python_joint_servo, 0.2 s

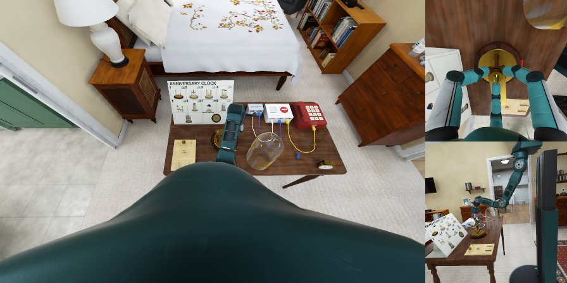R joints 17 24 84 -8 -69 -168, 555 -158 157, 1 0 -100, -88 48 -1, 30, tips 0 -24 152, 20 12 152, -20 12 152. Torso joints 782. Base. Head -3 62. Camera 94 -3 877, 46 -2 -89, -5 -100 0
arm.servo_j([0.294, 0.419, 1.471, -0.138, -1.199, -2.931])
arm.gripper.move(0.030)
arm.move_thumb(0.000, -0.024, 0.152)
arm.move_index(0.020, 0.012, 0.152)
arm.move_middle(-0.020, 0.012, 0.152)
torso.move(0.782)
base.move(0.000, 0.000, 0.000)
head.move(-0.052, 1.089)

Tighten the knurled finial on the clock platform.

arm.servo_j([0.290, 0.423, 1.463, -0.157, -1.208, -2.906])
arm.gripper.move(0.016)
arm.move_thumb(0.000, -0.017, 0.152)
arm.move_index(0.014, 0.008, 0.152)
arm.move_middle(-0.016, 0.009, 0.152)
